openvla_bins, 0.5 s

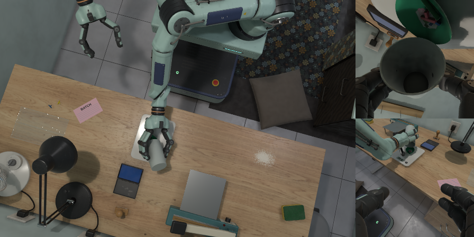R -303 -296 1104, 24 78 57, -94 32 -5, 99, tips 0 -62 177, 15 60 178, -15 60 178. L -98 159 1179, -6 99 9, 86 1 50, 66, tips 0 45 177, 15 -43 178, -15 -43 178. Camera 1292, 1 -13 -99

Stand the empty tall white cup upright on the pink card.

128 128 128 128 128 128 166 128 128 128 128 128 128 128 128 128 132 132 121 155 116 124 86 128 128 128 128 128 128 128 128 128
